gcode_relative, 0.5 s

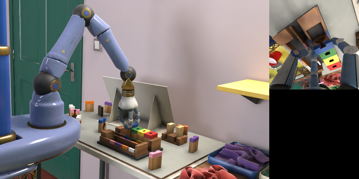R 407 -146 101, 3 -4 -100, 50 -86 5, 35, tips 0 -8 146, 52 30 148, -7 4 148. Base. Camera -635 -1109 574, 73 65 -20, 68 -74 6

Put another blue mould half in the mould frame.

G91 G1 X-0.6 Y-4.1 Z-10.0 A0.0 B0.0 C0.0 S20.1
